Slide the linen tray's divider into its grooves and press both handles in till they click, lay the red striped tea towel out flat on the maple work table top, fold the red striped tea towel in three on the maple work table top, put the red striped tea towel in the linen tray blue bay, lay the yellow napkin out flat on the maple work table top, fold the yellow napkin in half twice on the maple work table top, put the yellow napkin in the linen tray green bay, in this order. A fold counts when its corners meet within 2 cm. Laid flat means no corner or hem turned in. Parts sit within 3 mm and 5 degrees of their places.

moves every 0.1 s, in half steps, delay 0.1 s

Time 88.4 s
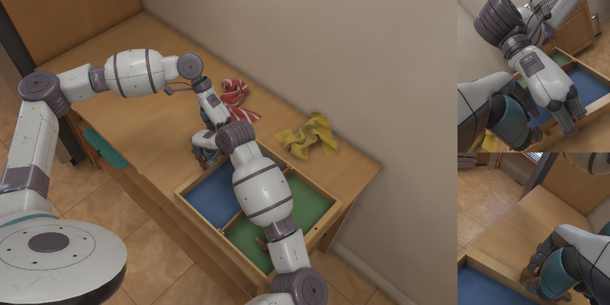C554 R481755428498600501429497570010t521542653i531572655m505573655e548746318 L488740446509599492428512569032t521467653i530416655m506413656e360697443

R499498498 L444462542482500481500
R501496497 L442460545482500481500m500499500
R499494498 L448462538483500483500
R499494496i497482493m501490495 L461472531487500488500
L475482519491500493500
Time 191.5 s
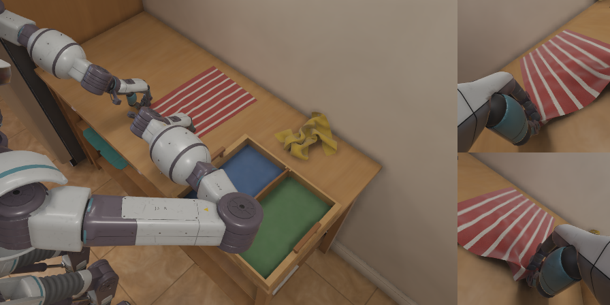C554 R455770461503600504569495572000t523552651i531569654m506566653e507708349 L412769502503600504431505428000t521447651i529431654m507438651e290683526

hold
hold
hold
hold
hold
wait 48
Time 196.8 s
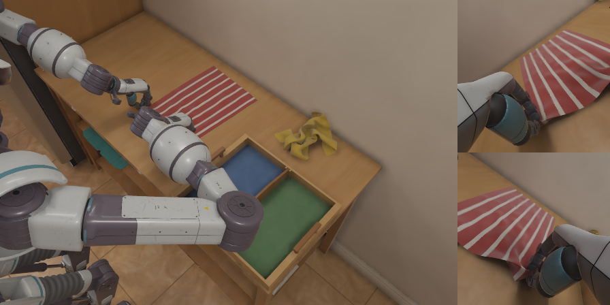C554 R455770461504600504569495572000t523552651i531569654m506566653e507707349 L412769502503600504431505428000t521447651i529431654m507438651e290683526

hold
hold
hold
hold
hold
hold
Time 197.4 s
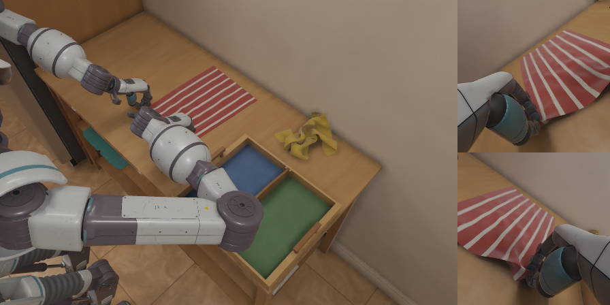C554 R455770461504600504569495572000t523552651i531569654m506566653e507707349 L412769502503600504431505428000t521447651i529431654m507438651e290683526

hold
hold
hold
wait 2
R500494500 L499496498498500501500
R497488499497500503500 L499490498496500501500
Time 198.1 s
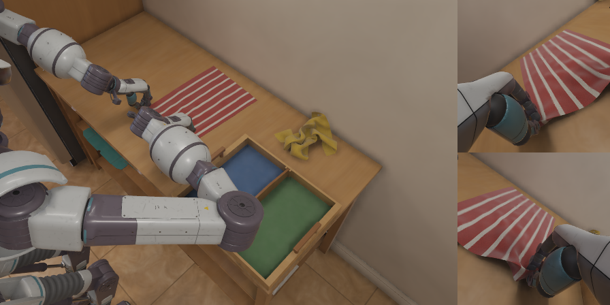C554 R455770461504600504569495572000t523552651i531569654m506566653e507707349 L412769502503600504431505428000t521447651i529431654m507438651e290682526

R497480499495502504500 L499482498493500505500
R497476499494502507500 L497478499492500507500
R498472501492500507500 L499474498492500507500
R500472500492500507500 L499472496492500507500
R499474498490500508500e505476507 L499470498490500508500
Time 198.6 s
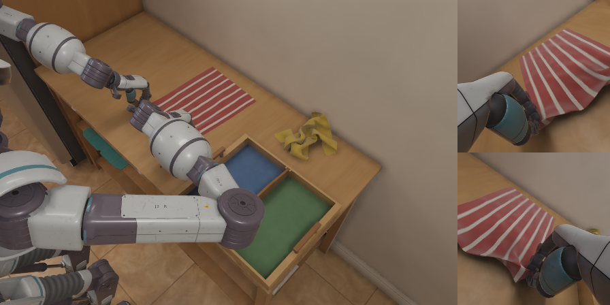C554 R454765461499600500569501572000t523552651i531569654m506566653e507704350 L411765501499600499431499428000t521447651i529431654m507438651e290680527

R499476498490500508500 L500472500490500508500
R500478500492500507500 L500480500492500507500
R497484499494500507500 L500486500496500506500
R500490500 L500492500497500503500
hold
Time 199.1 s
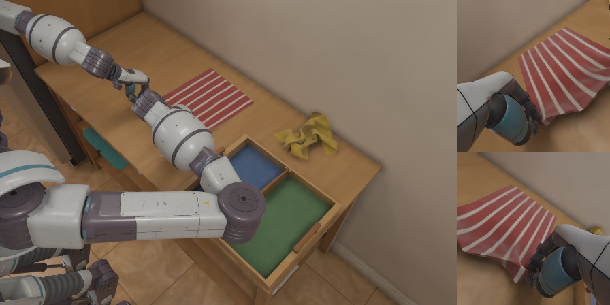C554 R454759460493600493569510572000t523552651i531569654m506566653e508700351 L411759501493599493431490428000t521447651i529431654m507438651e291676527

hold
hold
hold
hold
L501500502
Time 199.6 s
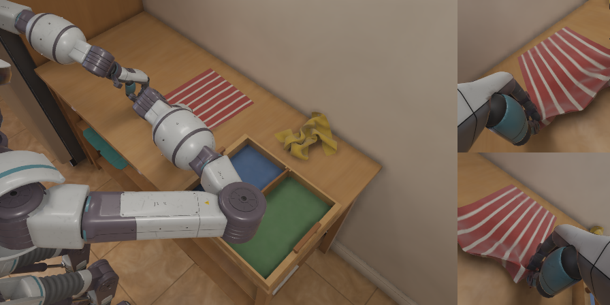C554 R454759460492599493569511572000t523552651i531569654m506566653e508700351 L411759501493599492431489428000t521447651i529431654m507438651e291675527

hold
hold
hold
hold
hold
